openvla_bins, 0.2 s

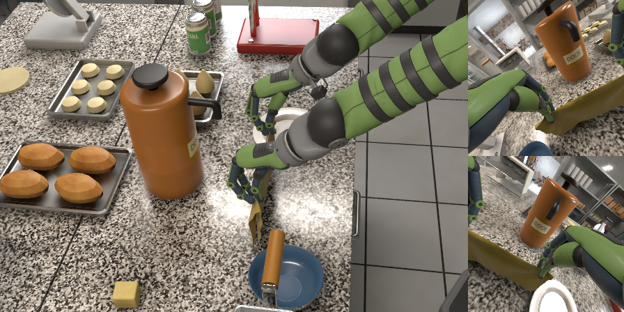R 73 -61 1196, -7 69 72, -98 -18 8, 0, tips 14 31 146, 23 43 144, 6 44 143. L 38 74 1067, -6 69 72, 98 18 -8, 0, tips 15 -29 146, 23 -44 143, 6 -43 145. Camera 941, -8 -71 -70

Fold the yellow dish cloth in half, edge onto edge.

144 137 133 128 123 134 0 128 128 128 128 128 128 128 128 128 144 136 133 130 124 132 1 128 128 128 128 128 128 128 128 128
